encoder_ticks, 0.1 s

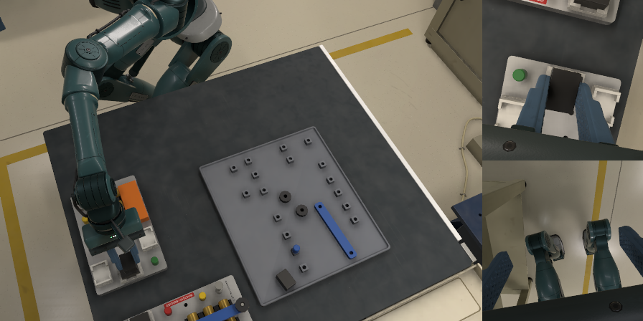R joints 104 15 -70 88 -76 114 -101, 416 -29 228, 0 0 -100, 0 -100 0, 110. L joints 106 17 104 53 63 64 8, 484 678 88, 9 35 -93, 96 -27 -1, 27. Torso joints 165. Base. Camera 516 1039 1034, -35 -37 -86, -77 63 4
3234,2221,1255,3054,1186,3342,895,110,3250,2238,3235,2654,2766,2772,2144,27,165,0,0,2048

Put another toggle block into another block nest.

3234,2222,1255,3054,1186,3342,895,110,3226,2229,3230,2585,2762,2798,2217,0,165,0,0,2048
